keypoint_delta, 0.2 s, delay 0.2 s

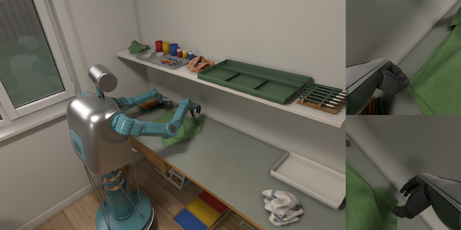R 94 978 1578, 13 98 16, 59 -21 78, 42, tips 15 19 125, 21 76 126, 4 75 126. L -130 1046 1808, 4 100 4, -79 5 -61, 0, tips 13 -52 120, 22 -50 123, 5 -58 126. Base. Camera 1875, -5 52 85, 100 9 0

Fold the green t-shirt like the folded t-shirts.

R487500487497502497503500504t500500500 L487501489499499499499500499t507474483i498519489m500514492 B518500500
